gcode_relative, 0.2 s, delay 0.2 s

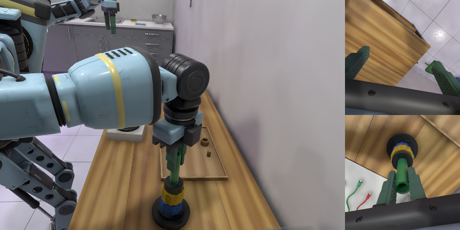R 363 -585 183, 0 0 -100, 92 40 0, 20. L 396 173 355, 0 0 -100, 0 100 0, 110. Base. Camera 174 -893 518, 42 76 -50, 89 -45 7

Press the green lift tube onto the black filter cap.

T1 G91 G1 X-0.1 Y-0.3 Z4.0 A0.0 B0.0 C0.0 S0.0
